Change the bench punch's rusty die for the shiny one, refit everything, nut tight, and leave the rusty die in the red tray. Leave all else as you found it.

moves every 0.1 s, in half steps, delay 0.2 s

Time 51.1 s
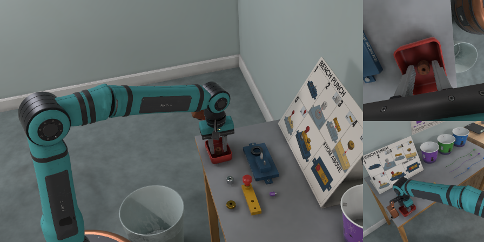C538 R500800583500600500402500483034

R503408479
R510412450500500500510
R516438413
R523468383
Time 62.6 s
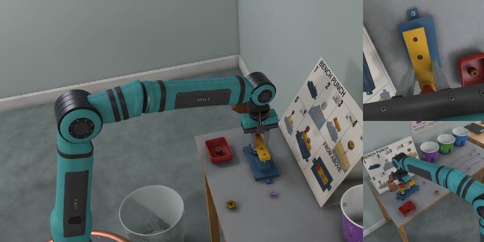C538 R535785569500600500401500484031

hold
R496498498
R495502498
R495510498
R496518498
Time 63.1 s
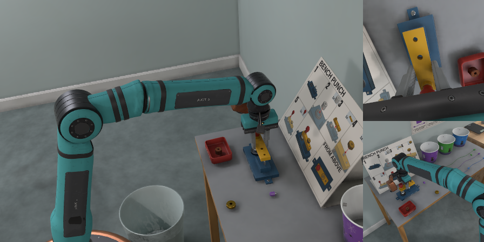C538 R535786569500600500401500483031

R498524499
R498526499
R498524499
R496522498
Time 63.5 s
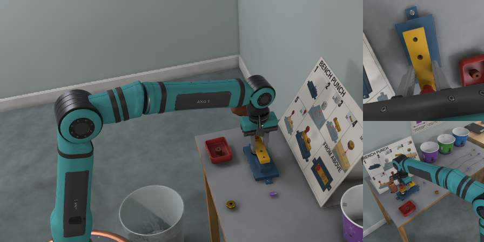C538 R534790569500600500401500483031

hold
R498504499
hold
hold
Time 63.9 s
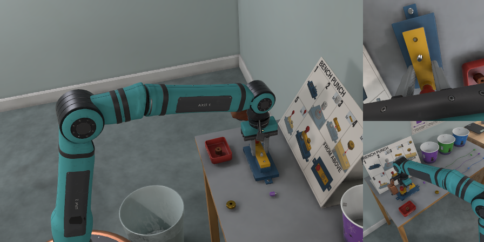C538 R534793569500600500401500483031

R498500499500500500517
hold
hold
hold
R496482498
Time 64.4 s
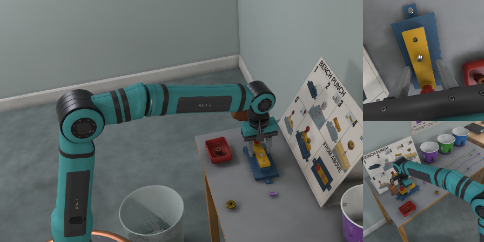C538 R534794569500600500401500483048

R497458497
R489442482500492500500
R472442454500478500500
R456458427500464500503
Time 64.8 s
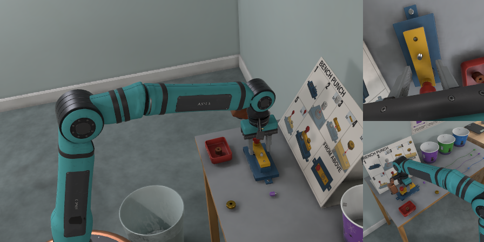C538 R534789568500600500402500482048

R445476409500456500500
R443490404500454500495
R442496401500454500500
R442498401500452500500
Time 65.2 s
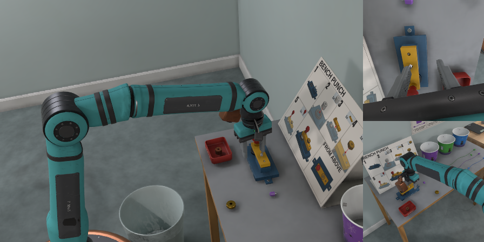C538 R527784557500600500407500463051

R440498400500452500500
R443498399498452499500
R443498399498452499500
R445514404497456501500
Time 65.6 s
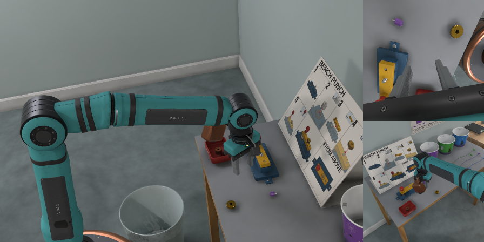C538 R516784538500600501424501435046

R448540412497460501500
R460558433497468501500
R476566461
R489552482500492500500
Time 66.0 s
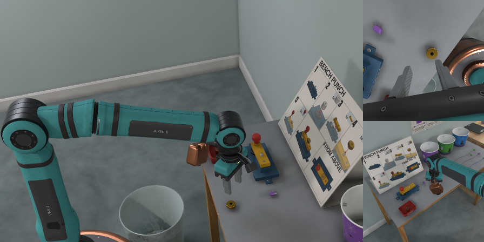C538 R508788524500600500441500419046

hold
hold
hold
hold
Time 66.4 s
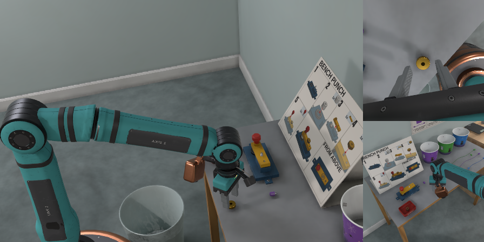C538 R506796520500600500446500416046

R499512502
R501526503
R501534503
R500530500
R498520499
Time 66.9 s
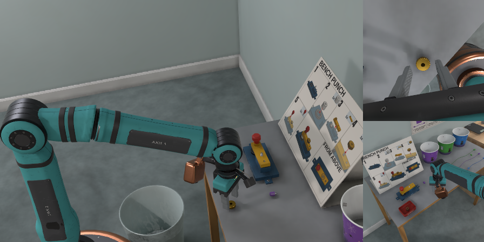C538 R506799521500600500445500416046

hold
hold
R498498499500500500460
R498498499500500500460
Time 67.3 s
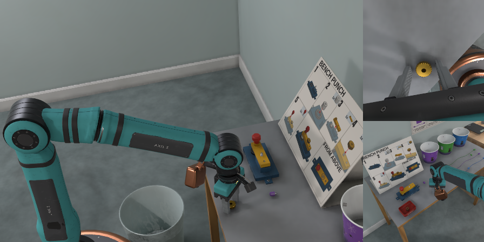C538 R506803521500600500445500416046

R498498499500500500460
R497498501500500500473
hold
hold
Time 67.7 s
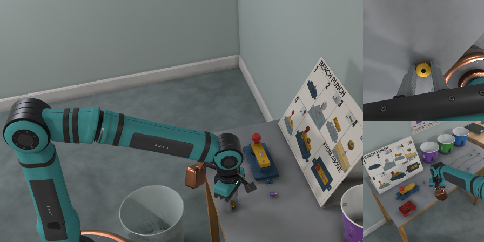C538 R506803521500600500445500416027

R498496499
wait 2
R498472499
R499446502
R503414508500496500500
R511400518500492500500
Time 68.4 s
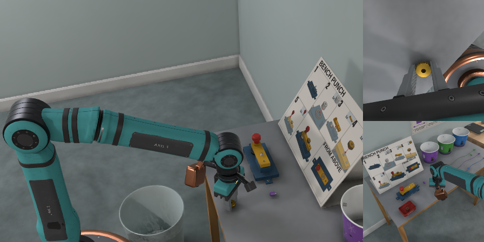C538 R506799521500600500445500416027

R530412545500480500500
R548436573500468500500
R564466595500460500500
R572486608500456500500
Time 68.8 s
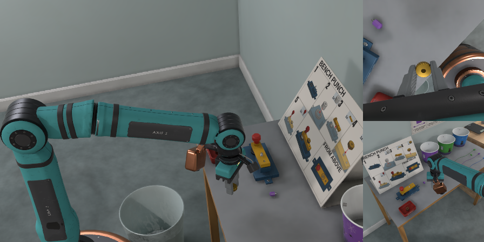C538 R511784527500600500454500411027

R573496610501454498500
R573498610501452498500
R573498610501452498500
R568500606500454500500
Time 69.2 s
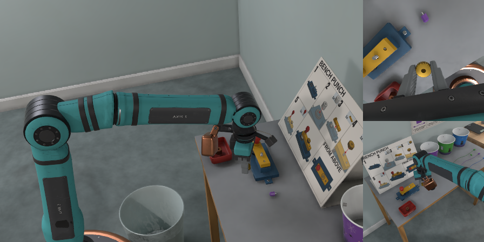C538 R522783543500600499476499403027

R554510584502464501500
R538518557503476499500
R518516528503488499500
R507506510501494498500
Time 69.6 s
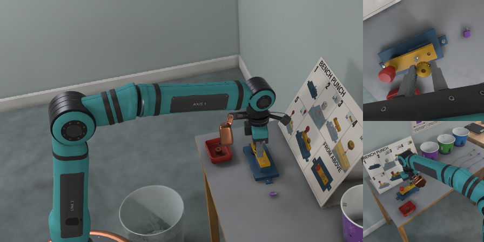C538 R535785561499600500503500400027

hold
hold
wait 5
R497504497
R497510497
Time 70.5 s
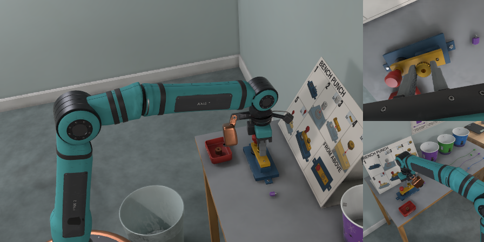C538 R536786563500600500506500400027

R497514497
R498512499
R498508499
hold
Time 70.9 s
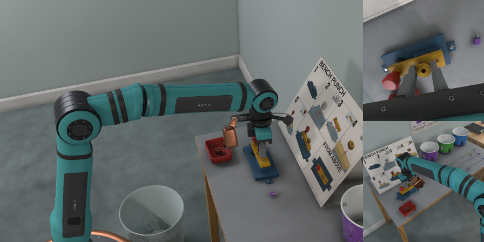C538 R536788563500600500506500400027

hold
R497498497500546500500
R497498497500592500500
R497498497500626500500
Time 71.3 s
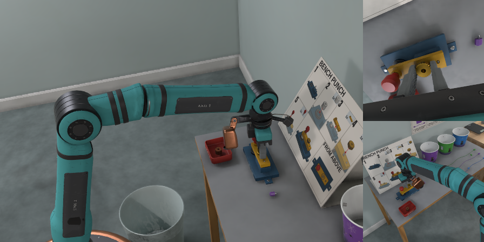C538 R536789563500600500500500400027

R496498498500636500500
R496498498500638500500
R498498499500638500500
R498498499500638500500
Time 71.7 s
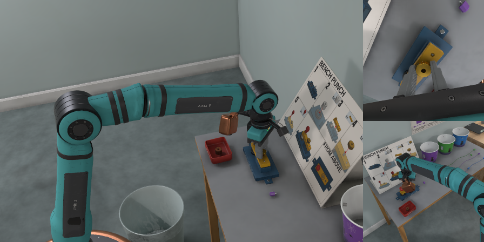C538 R536789563500600500430500429027

R498498499501638498500
R498498499501638498500
R498498499500638500500
R499498497500638500500
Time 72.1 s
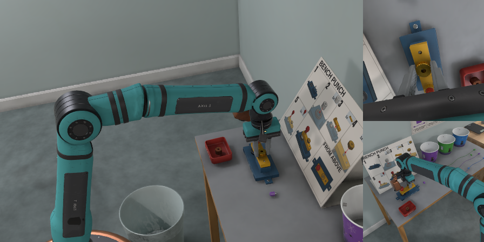C538 R536789563500600500400500504027

R499498497501638498500
R499498497501638498500
R498498499500638500500
R498498499500636500500
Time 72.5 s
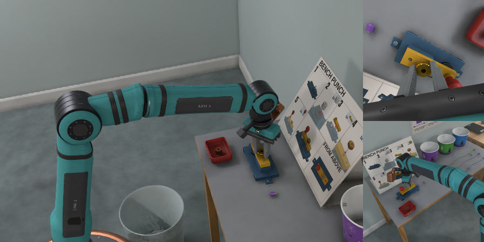C538 R535789563500600500436500577027

R498498499500636500500
R499498497500636500500
R499498497500638500500
R499498497500638500500
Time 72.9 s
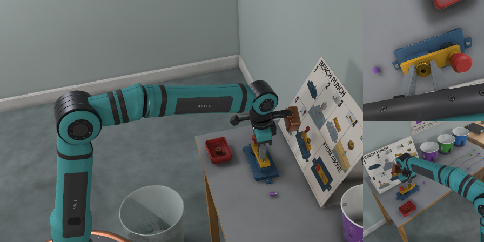C538 R535789563500600500503500600027

R499498497500638500500
R499498497500638500500
R499498497500638500500
R499498497500638500500
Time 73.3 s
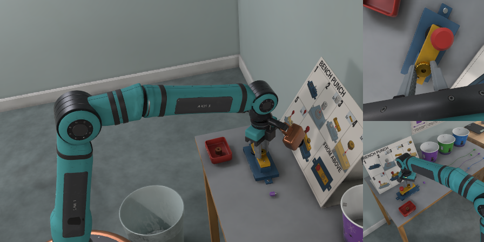C538 R536789563500600500582500557027

R499498497500636500500
R499496497500636500500
R499496497500636500500
R497496497500638500500
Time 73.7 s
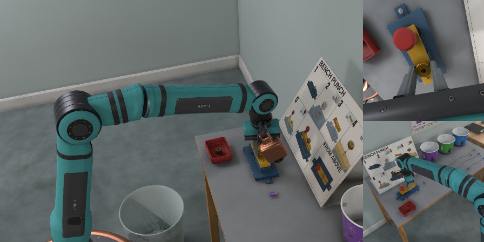C538 R536789563500600500599500488027

R497496497500630500500
R497496497500592500500
R497496497500548500515
R497496497500516500509
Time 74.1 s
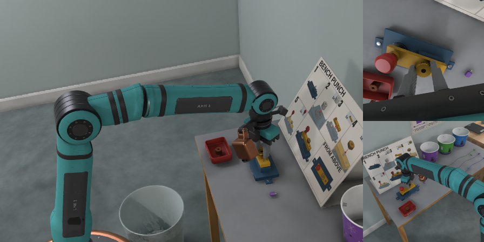C538 R536789563500600500556500417027

hold
R498498499
R498498499500490500500
R498498499500452500500
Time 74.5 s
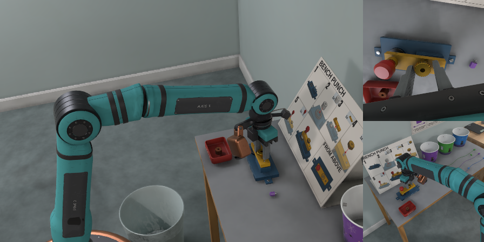C538 R536789562500600500549500413036

R498496499500408500500
R498496499500376500500
R498496499500364500500
R498498499500362500500
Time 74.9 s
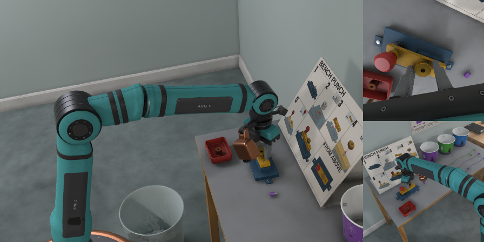C538 R536789562500600500582500442036

R498498499500362500500
R496498498500362500500
R496496498501362498500
R496496498501362498500
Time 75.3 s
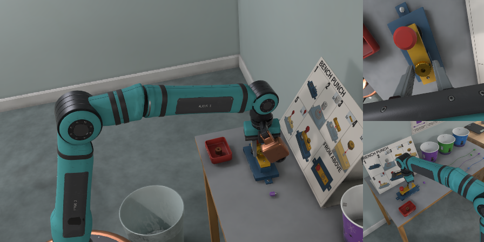C538 R536789563499600500599501512036

R498496499501362498500
R498498499500362500500
R498498499500362500500
R498498499500362500500
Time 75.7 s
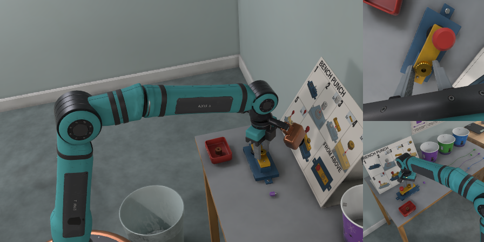C538 R536789563500600500549500587036

R498496499501362498500
R498496499501360498500
R497496497500360500500
R497498497500362500500
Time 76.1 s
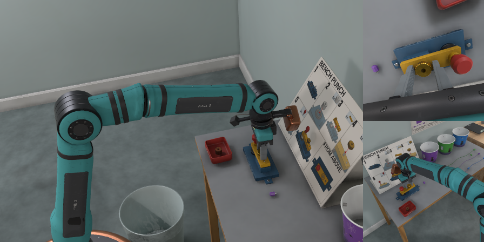C538 R536789563500600500478500598036

R499498497502362501500
R498498499502362501500
R498496499500362500500
R498496499500362500500
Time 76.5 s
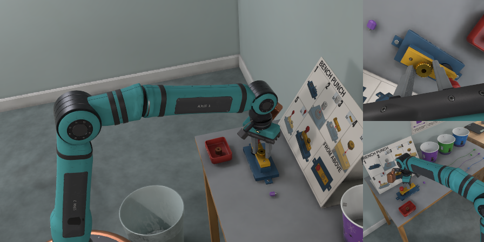C538 R536789562500600500408500540036

R498496499500362500500
R498498499499362502500
R498498499499362502500
R498498499500362500500
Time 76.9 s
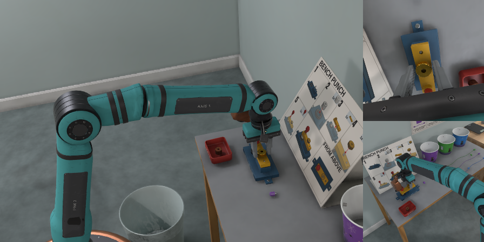C538 R536789563500600500405501468036

R498496499500368500500
R496496498500408500500
R496496498498452499500
hold
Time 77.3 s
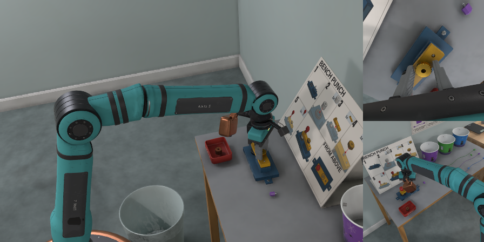C538 R536789563500600500458500409036

R498498499500498500464
hold
hold
hold
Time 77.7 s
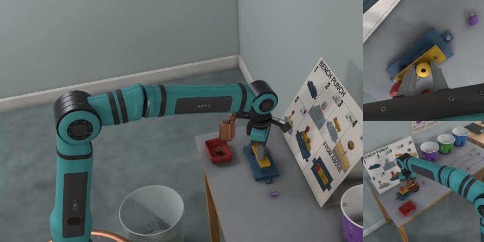C538 R536789563500600500469500405027

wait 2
R499498497500546500500
R499498497500592500500
R499498497500628500500
R499498497500638500500
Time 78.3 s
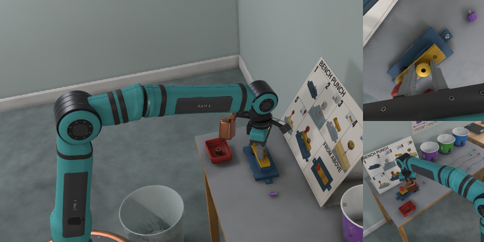C538 R536789563500600500457500410027

R499498497500640500500
R499498497500640500500
R499498497501640498500
R499498497501640498500
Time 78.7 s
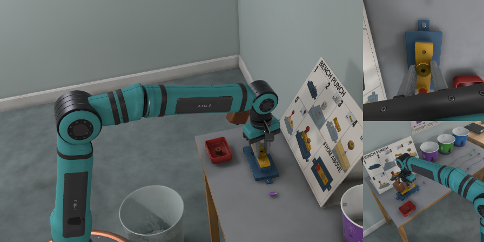C538 R536789563500600500402500480027

R499496497501640498500
R499496497500640500500
R499496497500640500500
R499496497501640498500
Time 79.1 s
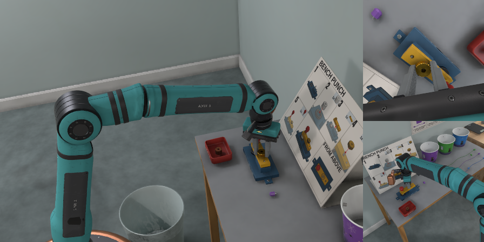C538 R536789563500600500414500550027

R499496497501640498500
R499496497500640500500
R499496497500640500500
R499496497500640500500
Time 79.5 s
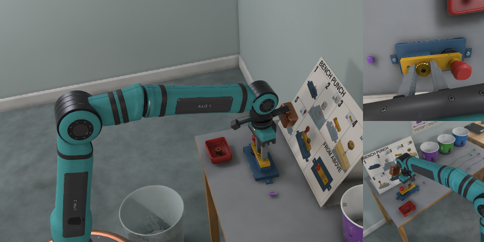C538 R536789563500600500479500598027

R499496497500640500500
R499496497500640500500
R499496497500640500500
R499496497500640500500
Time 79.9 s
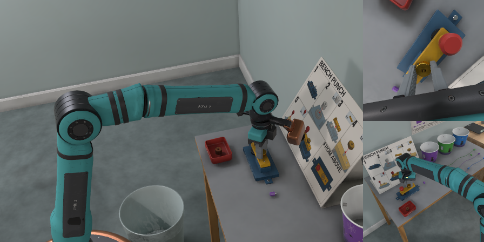C538 R536789563500600500567500574027

R499496497500640500500
R499496497500640500500
R499496497500640500500
R499496497500640500500
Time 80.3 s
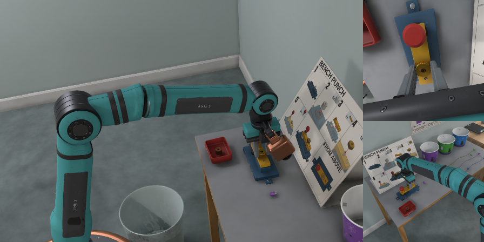C538 R536789563500600500600500500027

R499496497500640500500
R499496497500632500500
R499496497500594500500
R499496497500550500514
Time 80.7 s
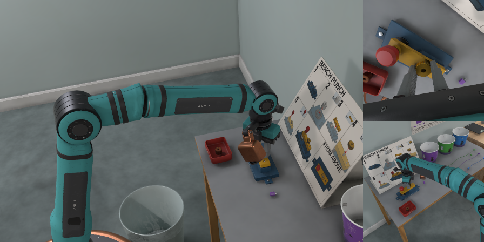C538 R536789563500600500568500426027

R499496497500518500509
hold
hold
R496496500500492500500
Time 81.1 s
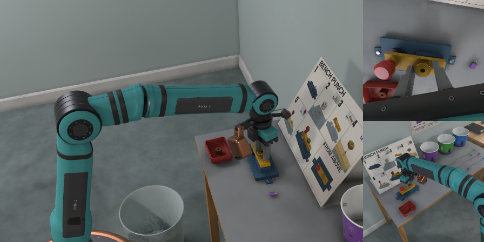C538 R536789562500600500550500413036

R496496498500452500500
R498496499500408500500
R498498499500376500500
R498498499500366500500
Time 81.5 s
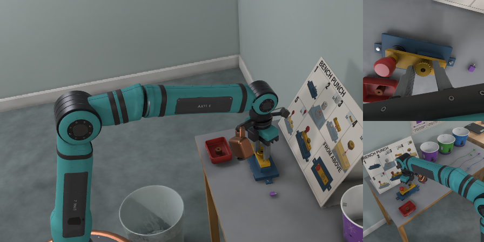C538 R536789562500600500569500428036

R498498499500362500500
R498496499501362498500
R498496499501362498500
R496496498501362498500
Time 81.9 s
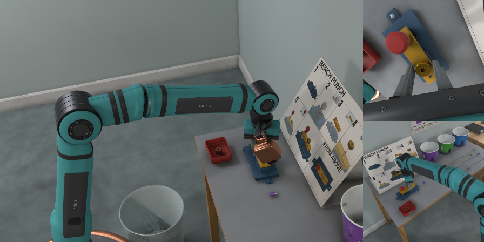C538 R536789563499600500600501491036

R496498498500362500500
R496498498500360500500
R498498499501360498500
R498496499501362498500
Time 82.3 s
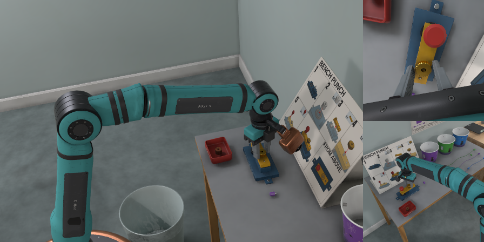C538 R536789563499600500574500568036

R498496499501362498500
R498496499500362500500
R499496497500362500500
R499498497500362500500
